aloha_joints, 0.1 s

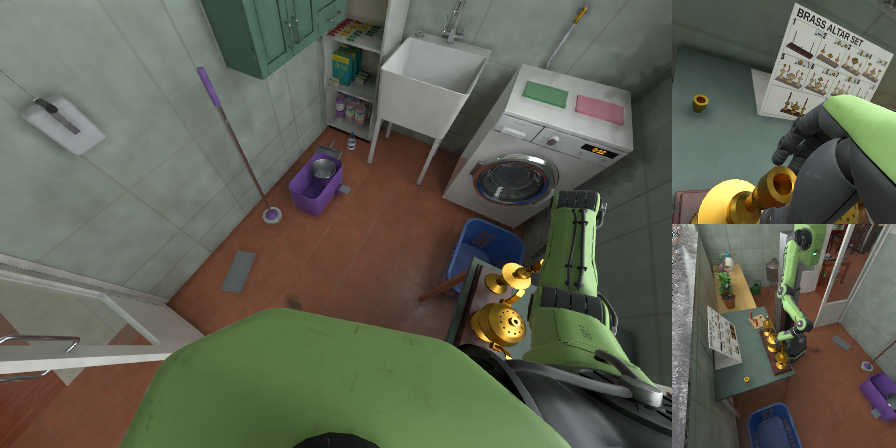R joints 29 36 58 -110 118, 427 -549 301, 3 0 -100, -79 -61 -3, 40, tips 14 19 124, 25 74 126, 5 73 125, -10 40 63. Torso joints 896. Base. Camera 115 11 932, 47 9 -88, 18 -98 0
[0.506, 0.634, 1.015, -1.926, 2.064, 0.42, 0.014, 0.019, 0.124, 0.025, 0.074, 0.126, 0.005, 0.073, 0.125, -0.010, 0.040, 0.063, 0.896, 0.000, 0.000, 0.000]

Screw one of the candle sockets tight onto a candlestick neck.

[0.342, 0.664, 1.253, -1.821, 1.766, 0.40, 0.015, 0.020, 0.124, 0.025, 0.074, 0.126, 0.006, 0.073, 0.125, -0.010, 0.040, 0.066, 0.896, 0.000, 0.000, 0.000]
